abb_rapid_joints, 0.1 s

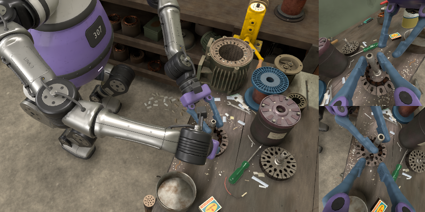R joints 83 31 -81 37 -65 82 -84, 677 -284 90, 7 55 -83, 100 -5 5, 33. L joints 79 -14 -98 45 30 -27 63, 681 -219 93, 73 -54 -42, -60 -80 0, 27. Torso joints 17. Camera 705 -683 794, -23 54 -81, 93 38 -1
T_ROB_R: MoveAbsJ [83.3,30.9,-80.8,37.4,-65.3,81.6,-84.4], vmax, fine, tool0;
T_ROB_R: g_MoveTo 32.6;
T_ROB_L: MoveAbsJ [79.2,-14.4,-97.8,45.5,30.2,-26.8,63.3], vmax, fine, tool0;
T_ROB_L: g_MoveTo 27.0;
Set_torso [17.1];

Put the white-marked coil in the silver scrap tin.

T_ROB_L: MoveAbsJ [79.2,-14.4,-97.9,45.4,30.3,-26.8,63.2], vmax, fine, tool0;
T_ROB_L: g_MoveTo 20.0;
